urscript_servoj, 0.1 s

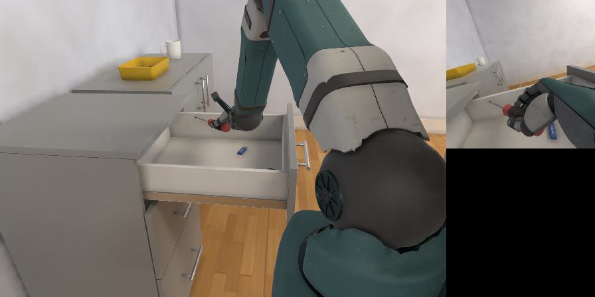R joints 69 51 100 -37 64, 344 -648 113, 73 -39 -56, -43 -90 7, 24, tips 17 26 124, 22 64 125, 5 64 125. Torso joints 480. Camera 160 277 492, 16 -88 -45, -99 -16 -4
servoj([1.2092, 0.8920, 1.7399, -0.6437, 1.1244])
rq_move(192)
set_thumb([0.017, 0.026, 0.124])
set_index([0.022, 0.064, 0.125])
set_middle([0.005, 0.064, 0.125])
set_torso([0.480])

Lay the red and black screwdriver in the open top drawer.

servoj([1.1626, 1.0381, 1.6256, -0.6886, 1.1424])
rq_move(232)
set_thumb([0.022, 0.062, 0.109])
set_index([0.020, 0.040, 0.115])
set_middle([0.005, 0.050, 0.118])
